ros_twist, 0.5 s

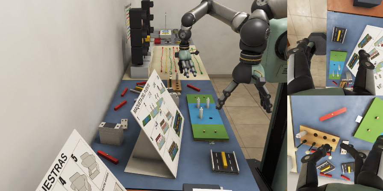R 415 -313 128, 0 1 -100, -29 96 1, 26, tips 0 -23 144, 23 103 129, 0 21 147, -23 103 129. L 349 399 266, 0 0 -100, 100 -8 0, 126, tips 0 76 145, 23 -74 147, 0 -74 147, -23 -74 147. Base. Camera 676 1082 636, -1 -90 -43, -100 2 -3

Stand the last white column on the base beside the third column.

right_twist: {linear: {x: 0.014, y: -0.174, z: -0.002}, angular: {x: 0.01, y: -0.01, z: -0.02}}
right_gripper: {position: 0.026}
right_thumb: {thumb_x: 0.000, thumb_y: 0.000, thumb_z: 0.000}
right_index: {index_x: 0.000, index_y: 0.000, index_z: 0.000}
right_middle: {middle_x: 0.000, middle_y: 0.000, middle_z: 0.000}
right_ring: {ring_x: 0.000, ring_y: 0.000, ring_z: 0.000}
left_twist: {linear: {x: 0.000, y: -0.001, z: 0.000}, angular: {x: 0.00, y: 0.00, z: 0.00}}
left_gripper: {position: 0.126}
left_thumb: {thumb_x: 0.000, thumb_y: 0.000, thumb_z: 0.000}
left_index: {index_x: 0.000, index_y: 0.000, index_z: 0.000}
left_middle: {middle_x: 0.000, middle_y: 0.000, middle_z: 0.000}
left_ring: {ring_x: 0.000, ring_y: 0.000, ring_z: 0.000}
cmd_vel: {linear: {x: 0.000, y: 0.000}, angular: {z: 0.000}}
